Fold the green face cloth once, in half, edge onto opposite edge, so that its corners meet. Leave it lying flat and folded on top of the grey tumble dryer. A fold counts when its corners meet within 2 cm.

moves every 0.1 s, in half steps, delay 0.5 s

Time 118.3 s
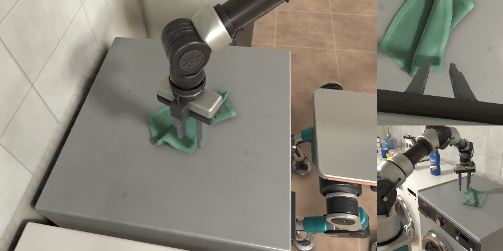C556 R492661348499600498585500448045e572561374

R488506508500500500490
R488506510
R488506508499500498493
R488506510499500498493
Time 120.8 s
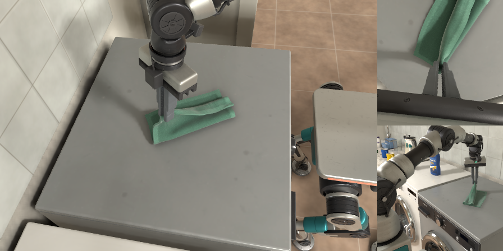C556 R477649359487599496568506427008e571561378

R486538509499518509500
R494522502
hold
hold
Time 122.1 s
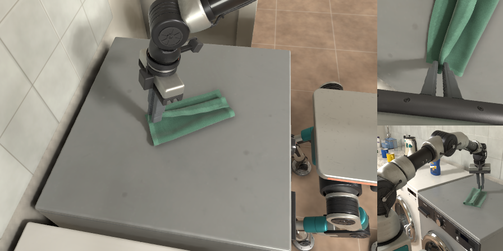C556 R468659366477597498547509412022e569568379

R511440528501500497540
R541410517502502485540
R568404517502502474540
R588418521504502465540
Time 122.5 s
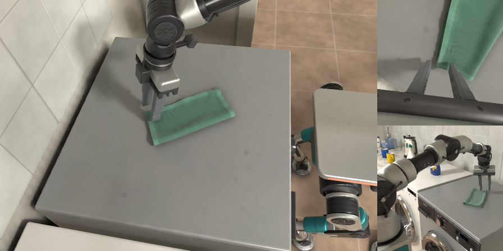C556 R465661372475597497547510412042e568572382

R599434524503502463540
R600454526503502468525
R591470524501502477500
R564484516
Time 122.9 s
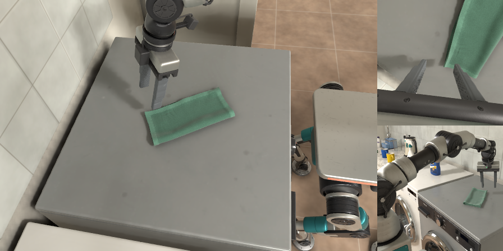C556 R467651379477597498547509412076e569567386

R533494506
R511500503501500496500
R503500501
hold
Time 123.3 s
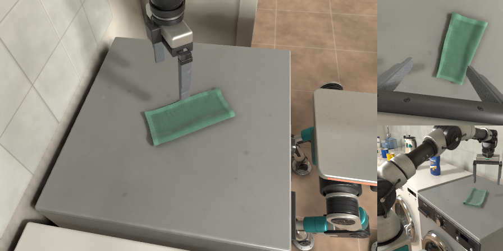C556 R481641382494600499547502412128e572559387

hold
hold
hold
hold
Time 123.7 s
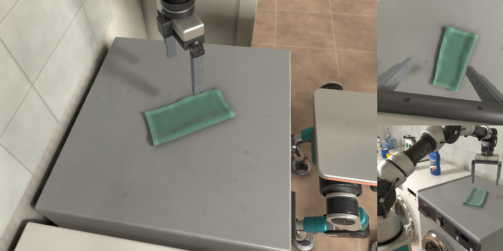C556 R489639384500600500547500412128e575552389

hold
hold
hold
hold
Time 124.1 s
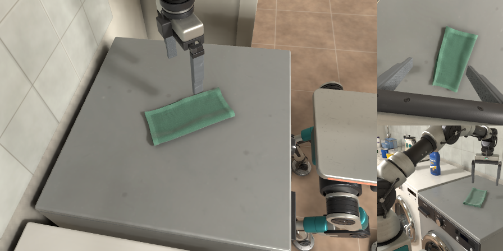C556 R489639384500600500547500412128e575552388

hold
hold
hold
hold
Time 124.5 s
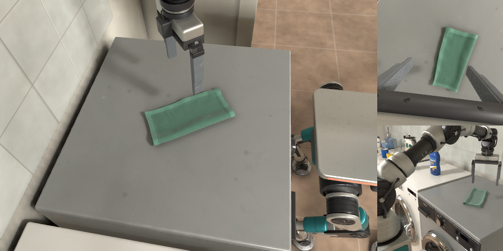C556 R489639384500600500547500412128e575553388

done
